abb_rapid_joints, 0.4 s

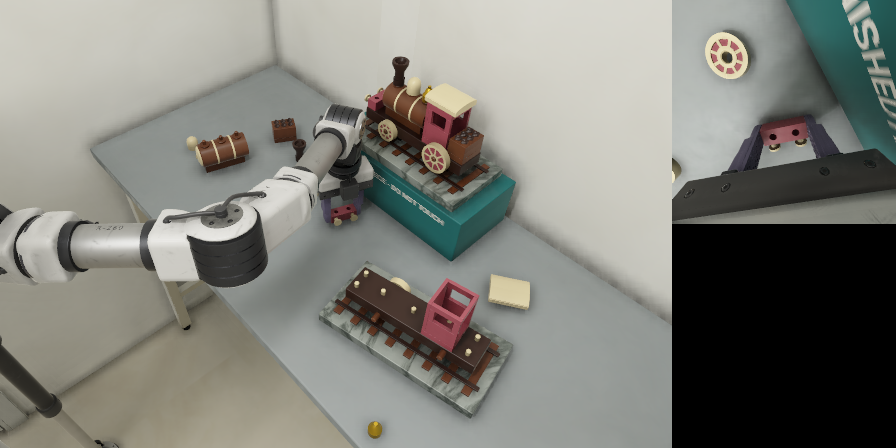R joints 46 96 -101 82 -82 80 -40, 825 -59 15, 0 0 -100, 97 -26 -1, 55. Torso joints 605. Base. Camera 372 -666 813, 39 55 -74, 81 -58 0
MoveAbsJ [46.0,96.0,-101.0,82.1,-82.1,80.1,-40.1], vmax, fine, tool0;
g_MoveTo 55.5;
Set_torso [604.9];
Set_base [0.0,0.0,0.0];

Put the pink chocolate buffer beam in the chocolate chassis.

MoveAbsJ [49.4,99.6,-99.1,84.5,-79.3,81.8,-27.3], vmax, fine, tool0;
g_MoveTo 47.3;
Set_base [0.0,-0.1,0.0];
